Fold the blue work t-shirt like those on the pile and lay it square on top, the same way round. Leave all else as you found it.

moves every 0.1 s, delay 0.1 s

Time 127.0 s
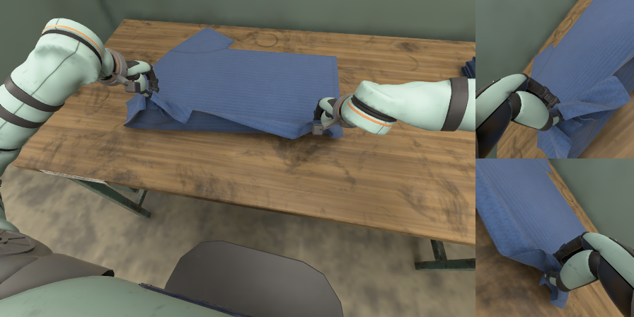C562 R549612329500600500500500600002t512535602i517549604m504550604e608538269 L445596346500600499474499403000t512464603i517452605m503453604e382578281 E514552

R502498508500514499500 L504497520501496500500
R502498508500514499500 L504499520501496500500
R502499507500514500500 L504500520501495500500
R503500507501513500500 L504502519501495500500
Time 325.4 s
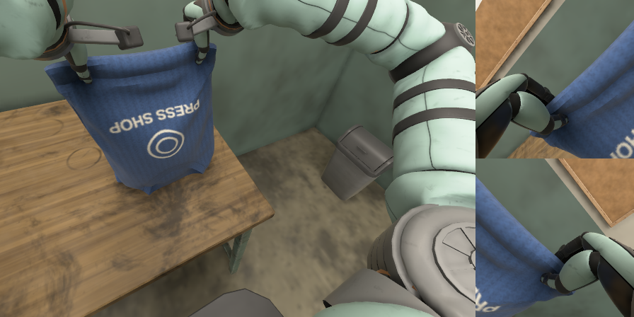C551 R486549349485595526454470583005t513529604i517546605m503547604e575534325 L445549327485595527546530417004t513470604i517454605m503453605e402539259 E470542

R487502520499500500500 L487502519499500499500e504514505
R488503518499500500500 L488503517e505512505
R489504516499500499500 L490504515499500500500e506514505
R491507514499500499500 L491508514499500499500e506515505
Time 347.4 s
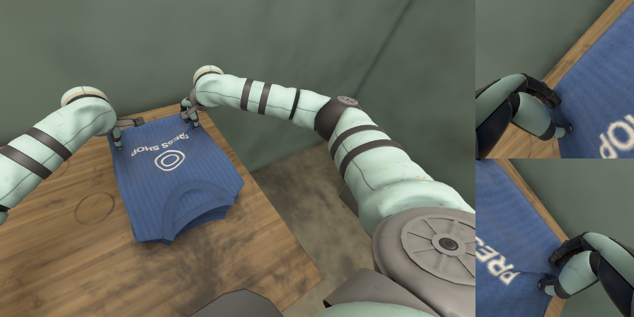C551 R475615375500600500440500580029t513520604i518560604m503564604e558568329 L427615352499600500550500413031t513482604i518439605m504436604e412576261 E470542

Rm500497501 Lt500501500i500501500
Rt500498500
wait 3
Rt500498501
R500500500i500501501m500499500 L499500499500500499500t500501500i500499500
R499500501t500495501i500505501m500503500 L499501500t500504501i500496501m500497501
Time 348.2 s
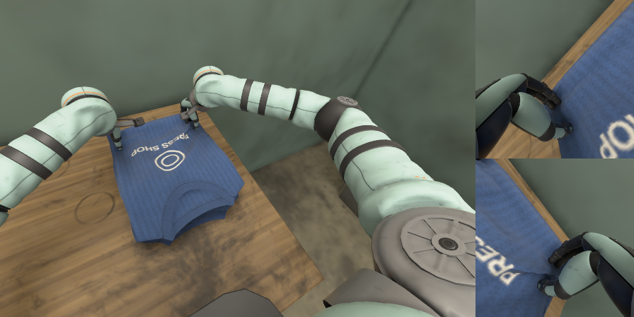C551 R475616375500600500440500580029t513519604i518560605m503562605e558568329 L427615352499600500550500413031t513483604i518440605m504439605e412576261 E470542

R498500501t500494500i500507500m500504500 L499500501501499499500t500505501i500493501m500495501
R498500502t500489500i500511500m500510500 L498500501t500508500i500490500m500491500
R498500503t500495500i500505500m500504501 L498500501500500500500t500505500i500493500m499494500
R497499502t500490500i500509500m500510501 L498500501t500508500i500491500m499491500
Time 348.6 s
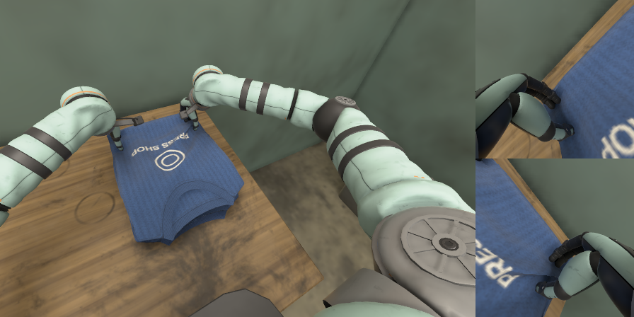C551 R474616376500600500440500580038t513514604i518565605m503565605e557568329 L427616353501600500550500414038t513486605i518435606m504435605e412576262 E470542

R498499502t499494500i500505500m500506501 L498500501t500505500i500495500m499495501
R498499502t500489500i500511500m500512500 L498499501t500508500i500491500m500492501
R498500502t500490499i500509499m500511499 L498500501t500508499m500493500
R499500501t500490499i500508499m500511499 Lt500508500i500491500m500493500
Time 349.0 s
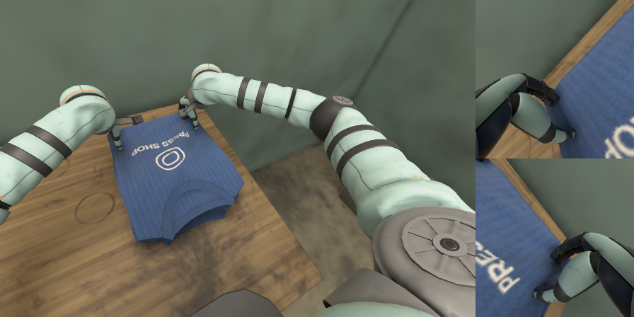C551 R473615377500600500440500580056t513505605i518574606m504573605e555568330 L426615354501600500550500413050t513492605i517430606m503429605e413575263 E470542

R500498500i500505499 L499498500i501493499
R500495499m500505500 L499495499t500505500
R500491499t500500501i500499500m500502500 L500491499t500496500i500501500m500501500
R500487498t500510501i500492501m500496501 L500487498t500487500i500509501m500505500
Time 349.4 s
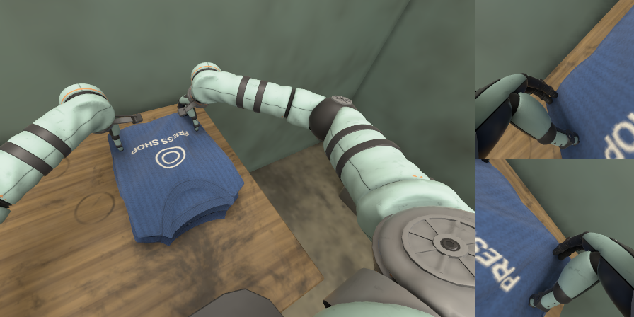C551 R473615378500600500440500580069t513499604i518580605m504581604e556568329 L426615354501600500550500413061t513497605i518423605m503424605e413575262 E470542

R500488498t501518501i500488501m500492501 L500488498t501481499i499513500m500508499
R500493498t501520500i500487501m500491501 L500493498t501483499i499512500
Rt500497500i500502500m500498500 Lt500507500i500497500m500499500
hold
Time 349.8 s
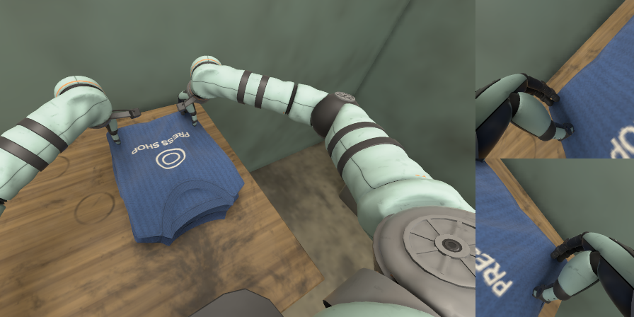C551 R473611377500600500440500580044t513515605i518568606m504574605e556566330 L426611354501600500550500413034t514480604i517435605m503431604e412574262 E470542

hold
hold
R501491498t500496499i500503500m500502500 L501492497t500503500i500498500m500498500
R501485497t500496500i500504500m500504500 L501485496t500503500i500497500m500497500e497491502
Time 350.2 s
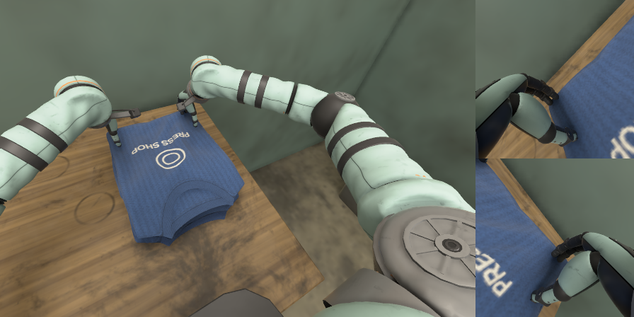C551 R473611377500600500440500580059t513504605i518575605m504576605e556566329 L426611354501600500550500413053t513493605i518428606m503428605e413574262 E470542

R502482495t500495500i500504500m500504500 L502481495t500506500i500494500m500494500
R502481494t500497500 L502480494t500503500i500497500m500497500
R503480493501501500500t500496500i500504500m500504500 L503480492500500501500t500507500i500494500m500494500
R504481491502503501500t500497500 L505480490501501501500t500504500i500497500m500497500
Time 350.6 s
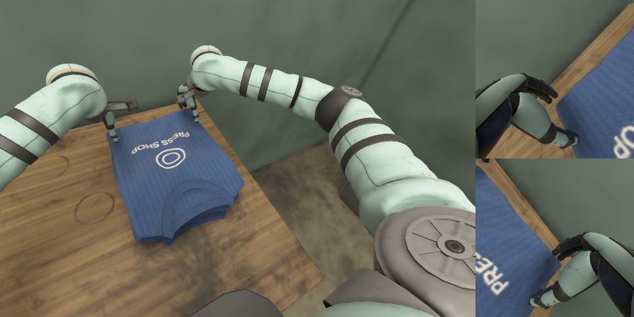C551 R474604376500600500440500580068t513499605i518579605m504579605e558563330 L427604352500600500550500413062t513498605i518423606m503423605e410570262 E470542

R506481489502504501500t500495500i500505500m500505500 L507480488502501501500t500507500i500494500m500494500
R507480488501505501500m500503500 L508481487502501501500t500503500i500497500m500497500
R508481486501505501500t500496499i500503499m500504500 L509482485501501501500t500505499i500495499m500494500
R509483485502505501500i500502499m500503500 L511483484501501501500
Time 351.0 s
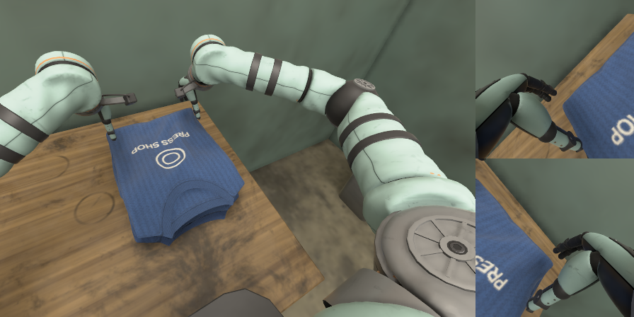C551 R476596372499600503445497583078t512494605i518585605m504584605e562559330 L429596348499600503549503413074t513504605i518417606m503418605e407569261 E470542

R510485486502504501500t500497499i500503499m500504500 L511486484502501501500t500505499i500496499m500495500
R510487486501504501500t500498500i500502500m500502500 L511488484t500502500i500498500m500498500
R509490486500504500500t500497500i500503500m500503500e508491499 L510490486501501500500t500503499i500497499m500497500
R507492488501503500500e506492499 L508492488
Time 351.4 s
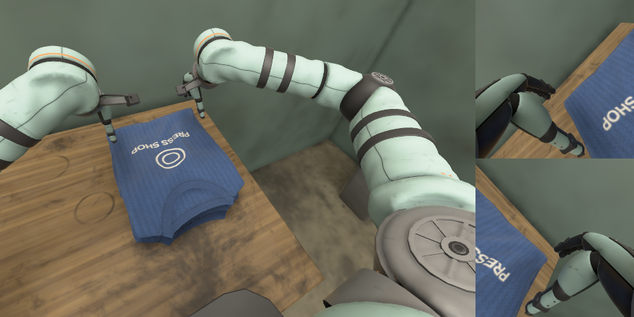C551 R480590366497600506451493587081t512491604i518588604m504588605e567555329 L434590342497600506548506412081t513509604i518413605m503413605e405568259 E470542

R504495493 L505495492
R501497497
hold
hold
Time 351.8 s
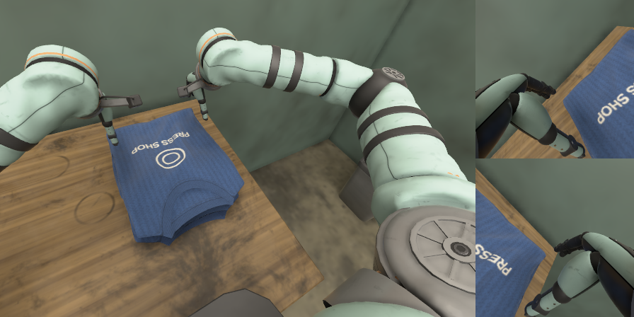C551 R483589363497600507453492588081t512490603i518588605m504590605e569553329 L436588339497600506547507412081t513510603i518414605m503411605e404568259 E470542

hold
hold
hold
hold
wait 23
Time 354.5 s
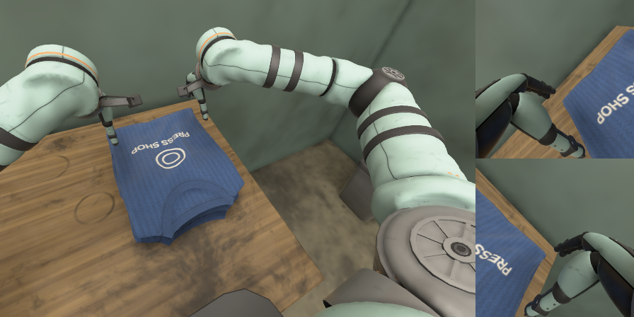C551 R482589363497600507453493588081t512489603i518588605m504590605e569553329 L436588339497600506547507412081t513510603i518413605m503411605e404568259 E470542

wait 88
B499500500
B492500500
B482500500
B471500500
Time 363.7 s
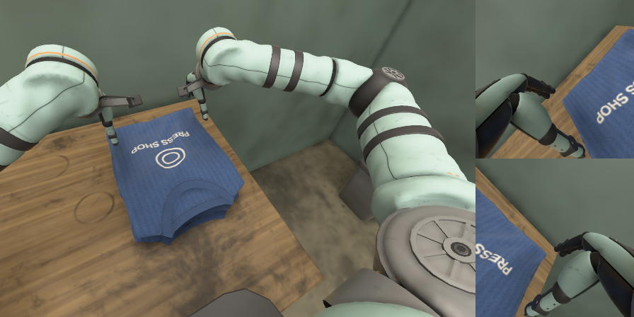C551 R483589363497600506453493588081t512489603i518588605m504590605e570552328 L437589338497600506547506412081t513510603i518412605m503411605e405568258 E470542

L502495494501500501500 B461500500
B453500500
B446500500
B440500500
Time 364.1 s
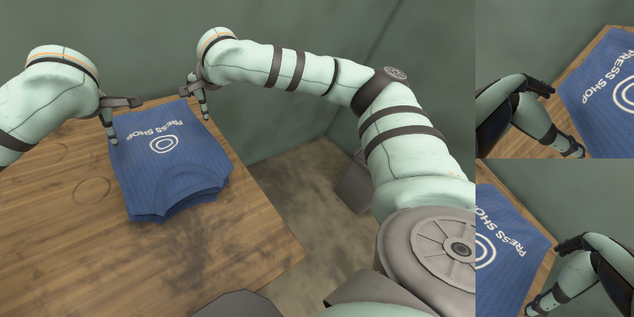C551 R483588363497600507453493588081t512489603i518588605m504590605e570552328 L437588338497600506547507412081t513510603i518412605m503411605e404568258 E470542

B437500500
B435500501
B434500501
B435500500
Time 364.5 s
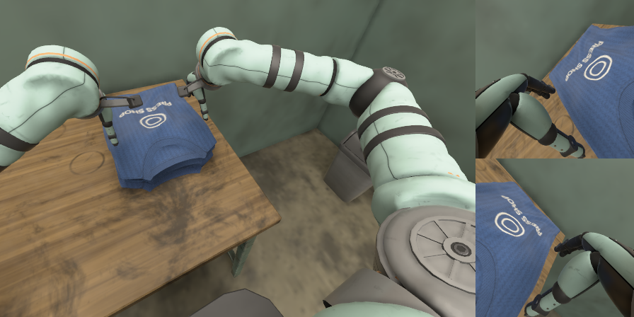C551 R483589363497600507453493588081t512489603i518588605m504590605e571552325 L436588339497600506547507412081t513510603i518412605m503411605e406568255 E470542

B439500500
B444500500
B451500500
B459500500
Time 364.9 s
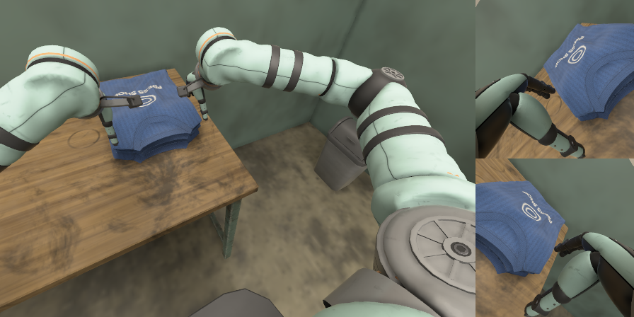C551 R482588364497600507453493588081t512489603i518588605m504590605e568553330 L436588339497600506547507412081t513510603i518412605m503411605e403568260 E470542

B468500500
B478500500
B489500500
hold
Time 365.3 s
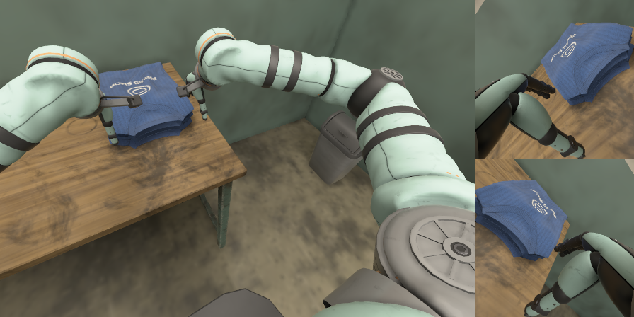C551 R482588364497600507453492588081t512489603i518588605m504590605e568553330 L436588340497600506547507412081t513510603i518412605m503411605e403568260 E470542

hold
hold
hold
hold
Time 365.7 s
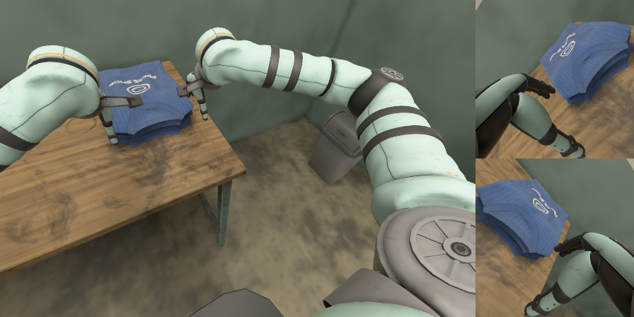C551 R482589363497600506453493588081t512489603i518588605m504590605e569553328 L436589339497600506547507412081t513510603i518412605m503411605e404568258 E470542

hold
hold
hold
hold
